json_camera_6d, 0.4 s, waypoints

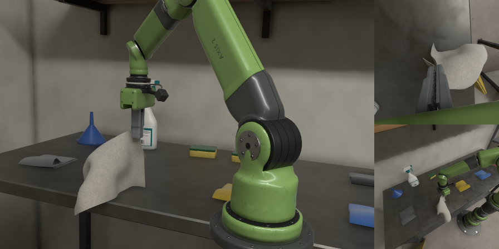R -133 42 938, -4 98 17, -35 14 -92, 3. Camera 344, 4 -98 -18
{"arm": {"position": [-0.133, 0.042, 0.938], "rotation": [0.935, 0.099, -0.342, -0.353, 0.142, -0.925], "gripper": 0.003}}

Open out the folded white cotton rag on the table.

{"arm": {"position": [-0.117, 0.109, 0.999], "rotation": [0.932, 0.133, -0.336, -0.349, 0.090, -0.933], "gripper": 0.005}}
